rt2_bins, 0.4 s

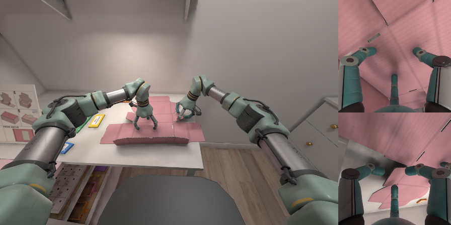R 626 -44 26, -2 34 -94, -7 94 34, 49, tips 0 -32 134, 29 16 133, -29 16 133. L 560 155 17, -1 0 -100, 100 7 -1, 90, tips 0 53 147, 47 -27 147, -45 -26 147. Base. Camera 108 4 518, 75 3 -67, 5 -100 0

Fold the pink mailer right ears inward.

0 129 136 123 128 130 130 167 128 128 128 128 128 128 128 128 128 128 128 128 128 128 128 94 128 128 128 127 128 127 127 128 128 128 128 128
